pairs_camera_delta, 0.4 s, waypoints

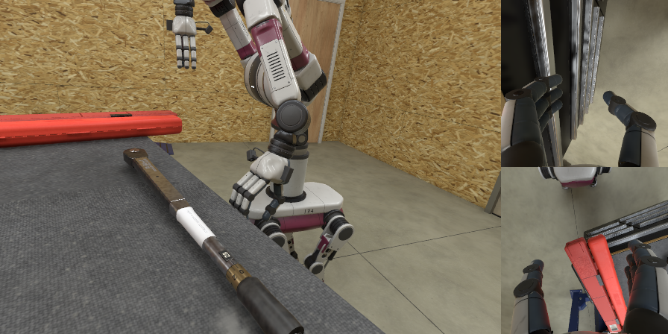R -233 -365 996, -8 94 34, 31 35 -88, 126, tips 0 -75 145, 23 74 147, 0 74 147, -23 74 147. L 11 107 658, -36 92 14, 75 20 64, 64, tips 0 39 145, 23 -42 146, 0 -43 147, -23 -43 147. Camera 447, 8 -94 -34

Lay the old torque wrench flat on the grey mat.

R: position x=+0 y=+0 z=+0 | L: position x=-20 y=-121 z=-47 rotation rx=+4.1 ry=+2.4 rz=-5.4 grip=-4 thumb thumb_x=+0 thumb_y=+0 thumb_z=+0 index index_x=+0 index_y=+4 index_z=+0 middle middle_x=+0 middle_y=+4 middle_z=+0 ring ring_x=+0 ring_y=+6 ring_z=+0
